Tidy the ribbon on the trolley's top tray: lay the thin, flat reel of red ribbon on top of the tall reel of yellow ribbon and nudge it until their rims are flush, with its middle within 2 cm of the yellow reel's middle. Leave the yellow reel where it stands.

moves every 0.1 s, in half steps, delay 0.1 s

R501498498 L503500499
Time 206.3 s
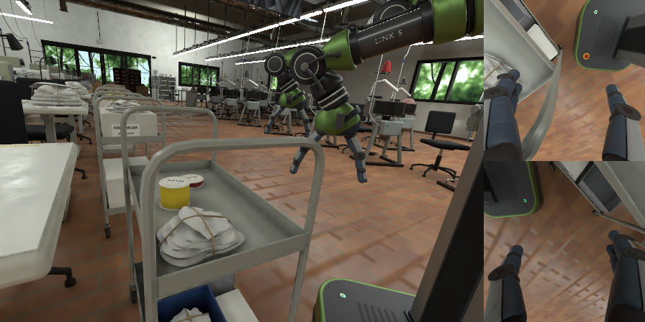C517 R547533460500600500403500525126t500425646i512574647m488574647e607443444 L553540375500600500597500475126t500575645i512426647m488426647e600447334

R488496501503504504500 L513500504500504500500
R468490506505512507500 L530500512500512500500
R443482512511522514500 L555500520502522501500
R420474512513530520500 L577500525502530501500
R407468512515538523500 L593502524502536501500
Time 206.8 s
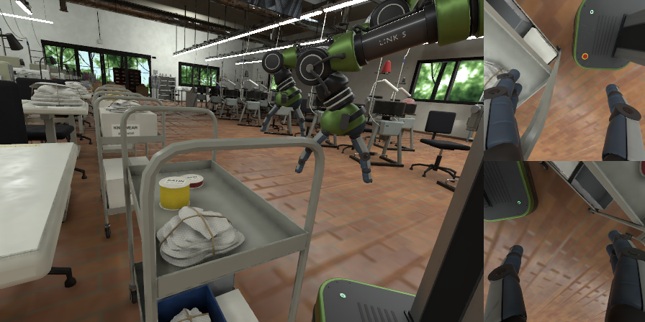C517 R541531462496600504405495532126t500425646i512574647m488574647e605443444 L558540377500600500595500468126t500575645i512426647m488426647e601447333

R401462511515542523500 L601502521502540501500
R399456510513544524500 L604500516502542501500
R403454507511544523500 L605500510502544501500
R407452507508544524500 L597500502502540501500
R412450506506546523500 L584500497500536500500
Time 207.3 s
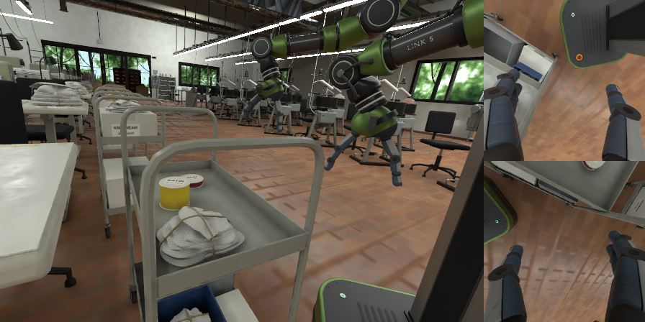C517 R521523464483597516420477556126t500425646i512574647m488574647e597440446 L578540381499600501582502443126t500575645i512426647m488426647e608447327

R415448505505546522500 L561500495501526498500
R416446503501548521500
R417446501499548520500
R420446498497548519500
R422444495496548518500 L503500499500500500500
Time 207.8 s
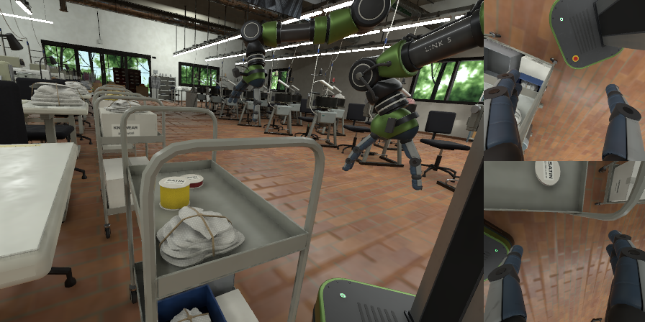C517 R503513465476594525447466578126t500425646i512574647m488574647e590436446 L588541380499600501573501432126t500575645i512426647m488426647e609447322

R426440492492548516500
R428438487490548515500
R431436486488546516500
R433436482486546515500
R435436483484546514500
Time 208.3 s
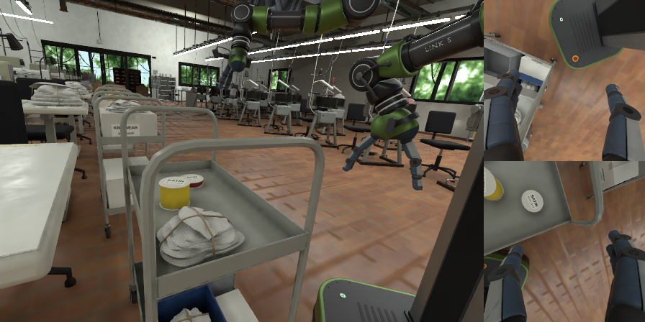C517 R488501463475593528479467592126t500425646i512574647m488574647e583432447 L588541380499600501573501432126t500575645i512426647m488426647e609447322

R436436480482546513500
R439434474480546513500
R442432469479544512500
R444430465475544510500
R444430463473542509500
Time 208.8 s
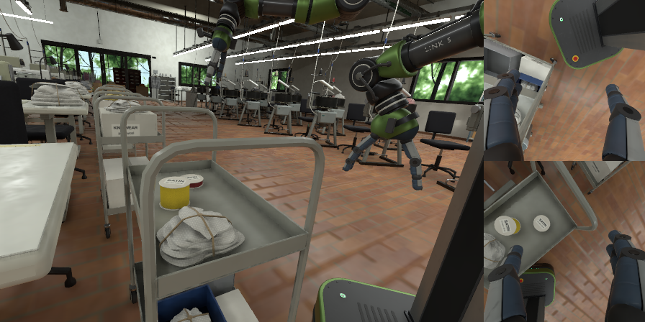C517 R475489458476594524512479597126t500425646i512574647m488574647e576428447 L588541380499600501573501432126t500575645i512426647m488426647e609447322

R444430461471542508500
R449434463474538507500
R458442468477532506500
R471458477482522505500
R485476486
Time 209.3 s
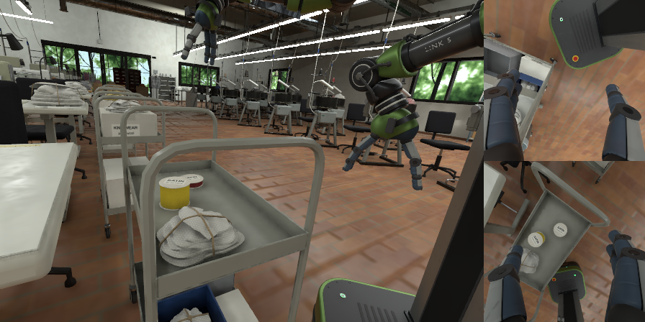C517 R464476451477596513538497592126t500425646i512574647m488574647e570423447 L588541380499600501573501432126t500575645i512426647m488426647e609447322

hold
hold
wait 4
R505496498 L503498499
hold
hold
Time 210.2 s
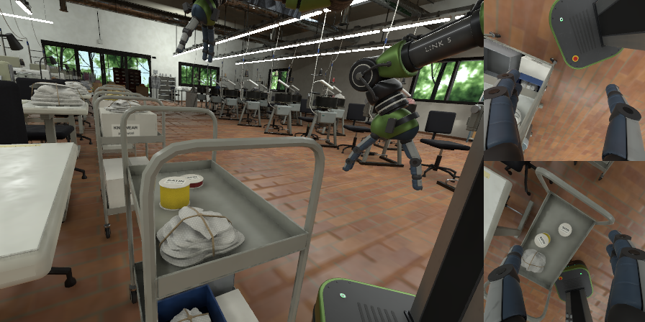C517 R463474450476597511542500591126t500425646i512574647m488574647e569422447 L588541380499600501573501432126t500575645i512426647m488426647e609447322

hold
hold
R503500499 L502502501
R502506501e497504501 L502506501e499508502
R502514501e497514501 L502514501e499516502
R502524501e497524501 L502524501e500528500
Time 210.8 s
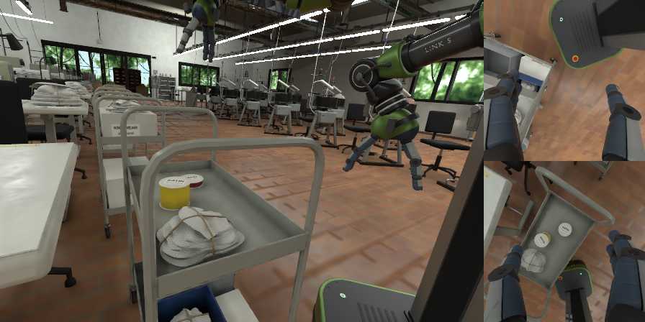C517 R463475450476597511541500591126t500425646i512574647m488574647e570422447 L588541380499600501573501432126t500575645i512426647m488426647e609447322

R503534499e497534501 L503534499e500536500
R503542499e497542501 L503544499e500546500
R503552499e497550501 L503554499e499552502
R503560499e497554501 L501562498e498556504
R503566499e497554501 L500568500e497558505
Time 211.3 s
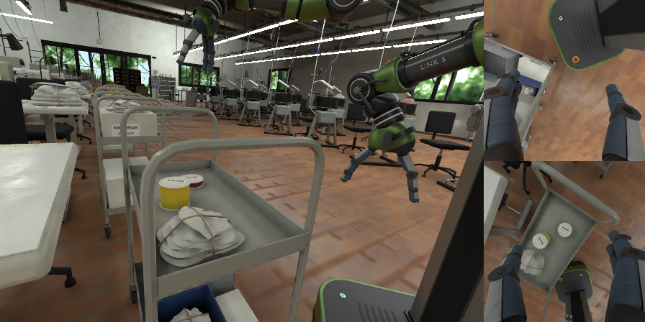C517 R463483450476597511541500591126t500425646i512574647m488574647e569430447 L588549380499600501573501432126t500575645i512426647m488426647e609454322

R503564499e497554501 L500566500e497558505
R503560499e497554501 L502560501e498556504
R503556499e497552501 L503556499e500556500
R503554499e497552501 L503554499e500556500
R503552499e497552501 L503552499e500556500
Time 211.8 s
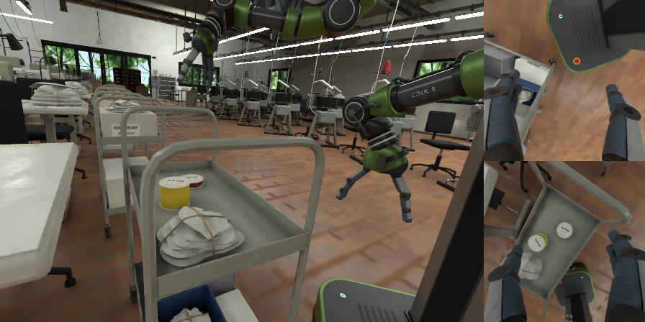C517 R463496450476597511541500591126t500425646i512574647m488574647e570441447 L588562381499600501573502432126t500575645i512426647m488426647e609465323

R501552498e497552501 L501554498e500556500
R501550498e497552501 L500554500e500556500
R501554498e497552501 L500556500e499556502
R502552501e497552501 L502554501e500556500
R502552501e497554501 L503554499e500556500
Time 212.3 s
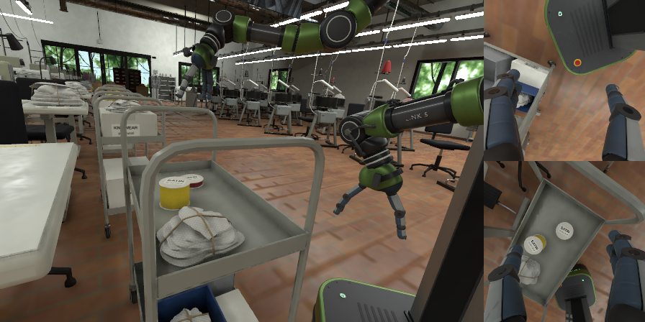C517 R463507450476597511541500591126t500425646i512574647m488574647e569452447 L588573380499600501573501432126t500575645i512426647m488426647e609477323

R502554501e497554501 L503556499e500556500
R503554499e497554501 L501556498e500556500
R503554499e497554501 L500554500e500556500
R503556499e497554501 L500556500e499556502
R503554499e497554501 L502556501e500556500
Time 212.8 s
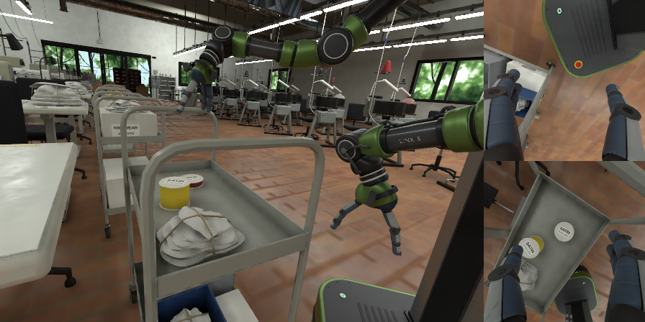C517 R463518450476597511541500591126t500425646i512574647m488574647e569463447 L588584380499600501573501432126t500575645i512426647m488426647e609488322

R503554499e497554501 L503554499e500556500
R503554499e497554501 L503556499e500556500
R503554499e497554501 L501554498e500556500
R501554498e497554501 L500556500e499556502
R501554498e497554501 L500556500e499556502
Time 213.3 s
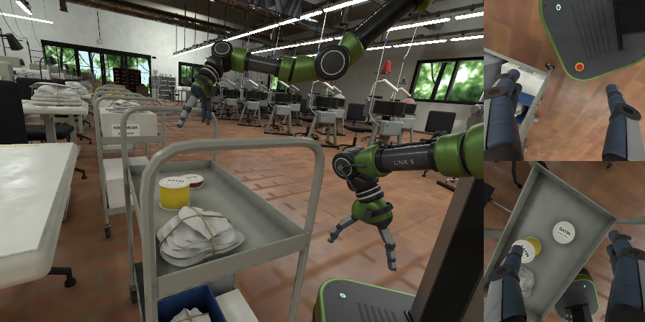C517 R463529450476597511541500591126t500425646i512574647m488574647e570474447 L588596380499600501573501432126t500575645i512426647m488426647e609499322

R500552500e497554501 L502554501e500556500
R502554501e497554501 L502556501e500556500
R502554501e497554501 L502554501e500556500
R503554499e497554501 L501556498e500556500
R503554499e497554501 L501554498e500556500
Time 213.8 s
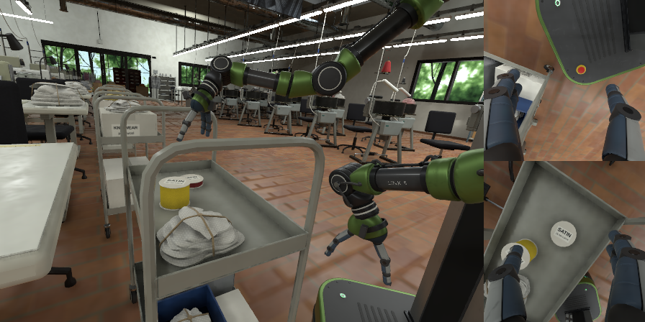C517 R463540450476597511541500591126t500425646i512574647m488574647e569486447 L588607381499600501573501432126t500575645i512426647m488426647e609510323

R503552499e497554501 L501554498e500556500
R503552499e497554501 L500554500e500556500
R503554499e497554501 L500556500e500556500
R503554499e497554501 L502554501e500556500
R500550500e497554501 L502550501e501556498
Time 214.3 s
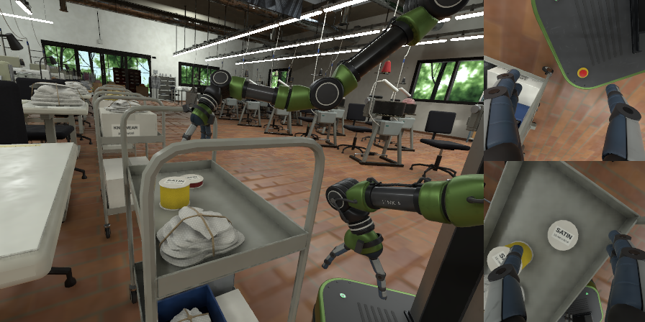C517 R463551450476597511541500591126t500425646i512574647m488574647e569497447 L588618380499600501573501432126t500575645i512426647m488426647e609521322

R500540500e497552501 L502540501e503554495
R500530500e497542501 L501532498e503544495
R503520499e497528501 L501522498e502528496
hold
hold
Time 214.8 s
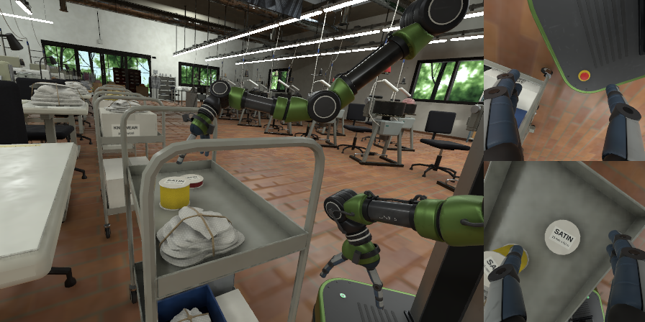C517 R463559450476597511542500591126t500425646i512574647m488574647e569507447 L588625380499600501573502432126t500575645i512426647m488426647e609531322

hold
hold
hold
R495518493t500505500i500495500m500495500
R491540487
R490568484t500504500i500496500m500496500
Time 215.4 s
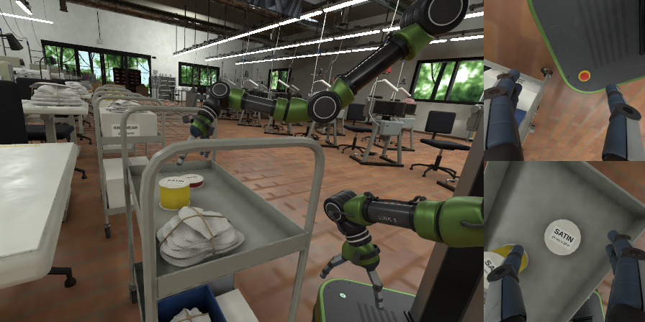C517 R463560449476597511541500591125t500428646i512571647m488571647e569507447 L588625380499600501573501432126t500575645i512426647m488426647e609532322

R493586487501500498500t500504500i500496500m500496500
R498588495t500504500i500496500m500496500
R501576498t500502500i500499500m500499500
R504558502t500511502i500492501m500492501
R504542502t500503500i500498500m500498500
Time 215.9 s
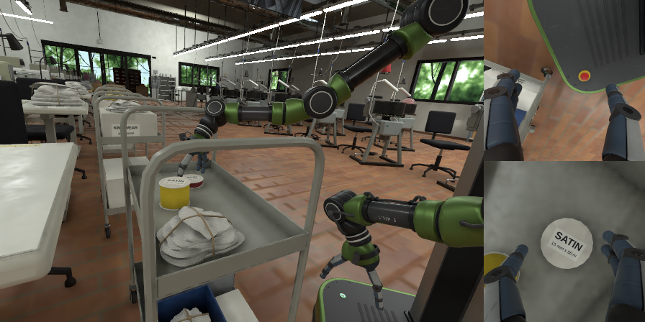C517 R462576448477597511541499591114t500434646i512565647m488565647e566503446 L588626380499600501573501432126t500575645i512426647m488426647e609532322

Rt500510501i500492501m500492501
Rt500496499i500503499m500503499
Rt500495499
R503500499
hold
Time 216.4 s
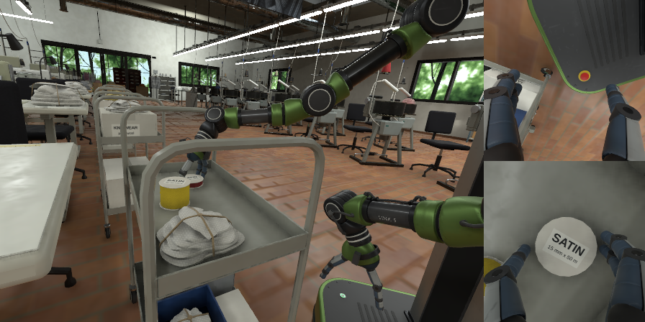C517 R462580448477597511541500591109t500436646i512563647m488563647e564502447 L588626380499600501573501432126t500575645i512426647m488426647e609532322

hold
Rt500507500i500492500m500492500
Rt500511500i500488500m500488500
Rt500511500i500488500m500488500
Rt500511500i500488500m500488500
Rt500503500i500500499m500499500
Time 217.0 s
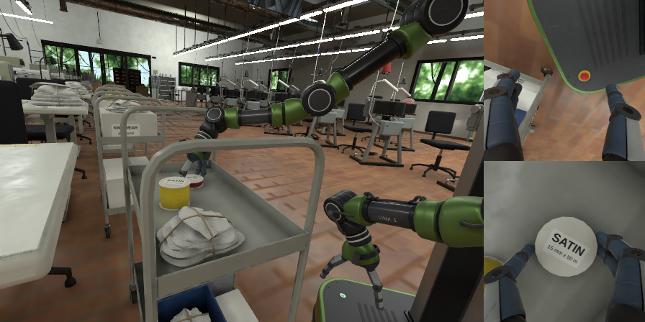C517 R462580448477597511541500591089t500446646i512552647m488553647e564502447 L588626380499600501573501432126t500575645i512426647m488426647e609532322

Rt500504500i500496500m500496500
Rt500511500i500492500m500491500
Rt500518499i500485500m500485500
R503492499m500485500
R503478499t500519498i500484499m500482499
R502458496
R500432491
R497410479t500519499
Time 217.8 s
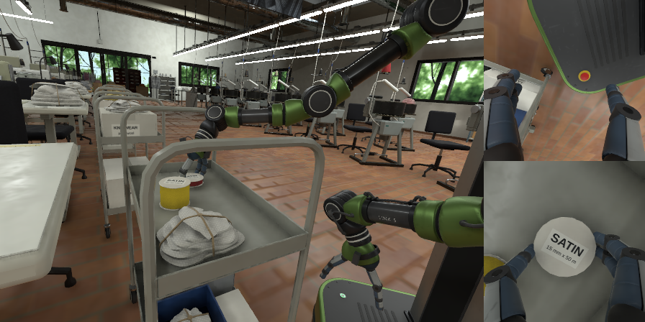C517 R462578448477597511541500591082t500450645i512549646m488550646e565503446 L588626380499600501573501432126t500575645i512426647m488426647e609532322

R495394460
R494396432
R491410406499500502500
R489434383
R487460369
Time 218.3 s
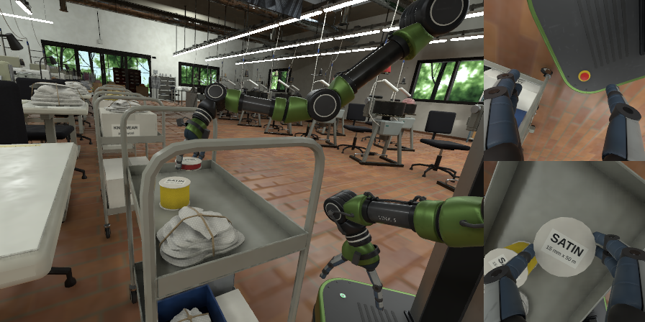C517 R460560439477597511541500591082t500450645i512549646m488550646e567505442 L588626380499600501573501432126t500575645i512426647m488426647e609532322

R487480369
R491496379
R493508403
R497514429
R498514454
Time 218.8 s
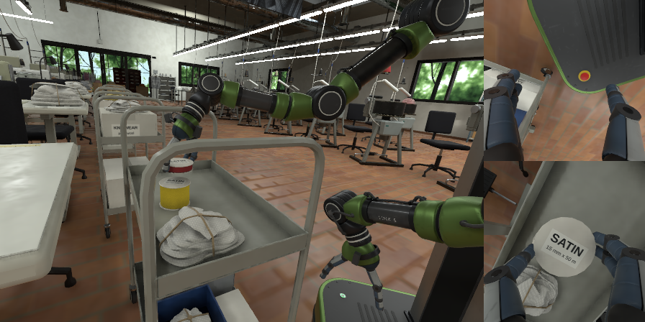C517 R458556414476597511541500591082t500450645i512548646m488550646e565503431 L588626380499600501573501432126t500575645i512426647m488426647e609532322

hold
hold
hold
hold
R504508502
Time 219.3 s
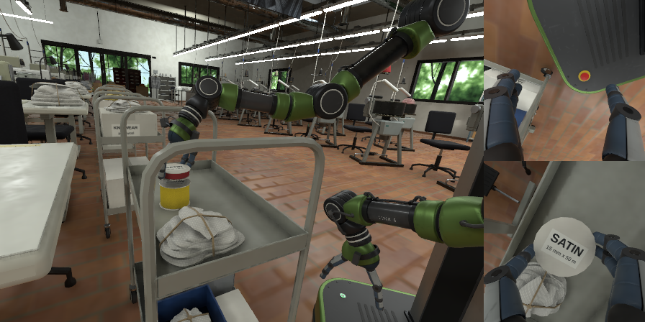C517 R458558408476597511541500591082t500450645i512548646m488550646e564502429 L588626380499600501573501432126t500575645i512426647m488426647e609532322

R505516503
R505524503
R504524502
R502520501
R502514501
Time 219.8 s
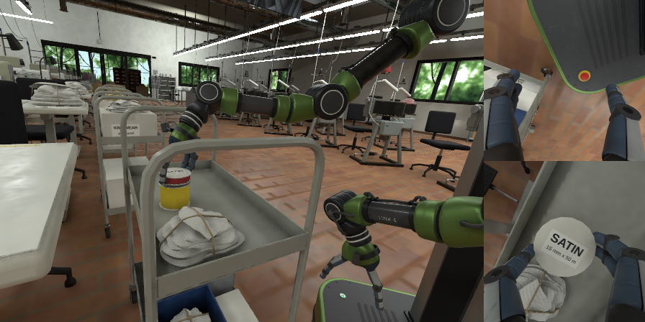C517 R458562409476597511541500591082t500450645i512548646m488550646e564502429 L588626380499600501573501432126t500575645i512426647m488426647e609532322

R502508501
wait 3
Rt500510500i500492500m500492500
R503500499500500500500t500501500i500500501m500500501
Rt500499500i500501500m500501500
Rt500498500i500503500m500502500
Rt500497500i500503500m500503500
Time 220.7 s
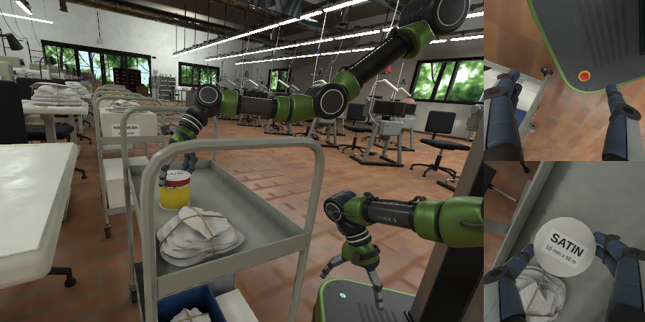C517 R458563409476597511541500591085t500449645i512550647m488551647e564502429 L588626380499600501573501432126t500575645i512426647m488426647e609532322

Rt500492500i500508500m500508500
R502498501t500487500i500512500m500512500
Rt500490500m500509500
hold
hold
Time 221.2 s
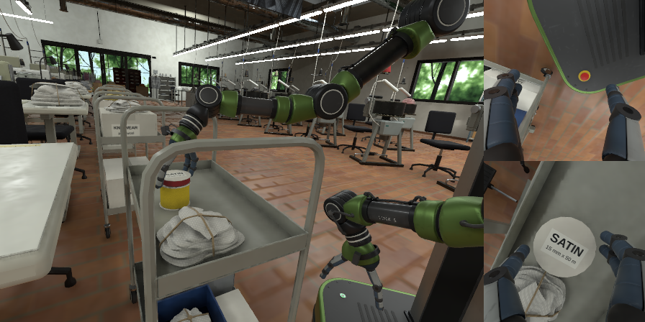C517 R458563409476597511541500591110t500436645i512563647m488563647e564502429 L588626380499600501573501432126t500575645i512426647m488426647e609532322

R502488501
R504470500
R508444502
R519418503
R533398505
R552390508
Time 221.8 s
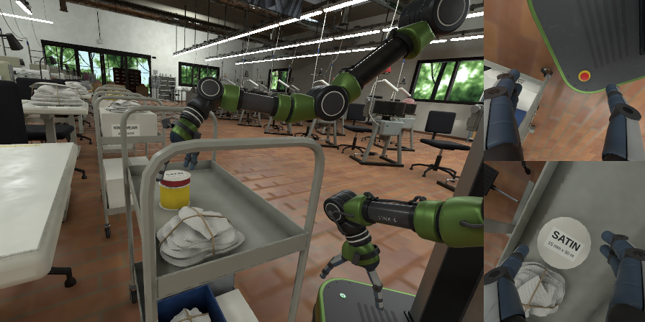C517 R459556409476597511541500591111t500435645i512563647m488563647e566504429 L588626380499600501573501432126t500575645i512426647m488426647e609532322

R566402511
R568422511
R557448511
R535470506
hold
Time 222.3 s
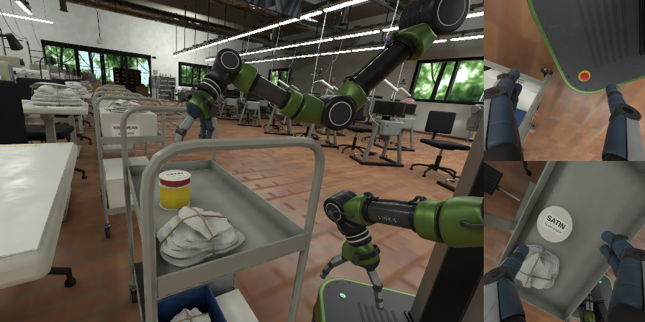C517 R470538411476596510541501591111t500435645i512563647m488563647e573510430 L588626380499600501573501432126t500575645i512426647m488426647e609532322

R506494501
hold
R503498499
hold
hold
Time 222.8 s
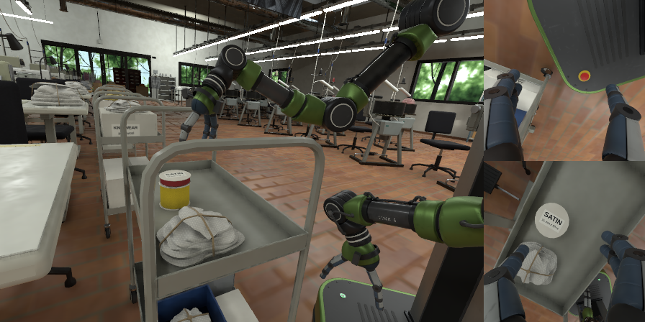C517 R472537411476597511541500591111t500435645i512563647m488563647e574511430 L588626380499600501573501432126t500575645i512426647m488426647e609532322

hold
hold
hold
hold
hold
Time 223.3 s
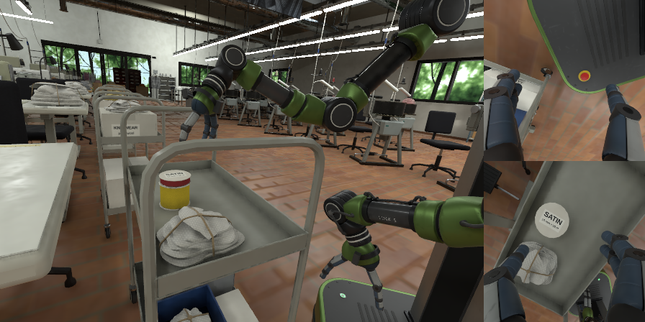C517 R472537411476597511541500591111t500435645i512563647m488563647e574511430 L588626380499600501573501432126t500575645i512426647m488426647e609532322

done
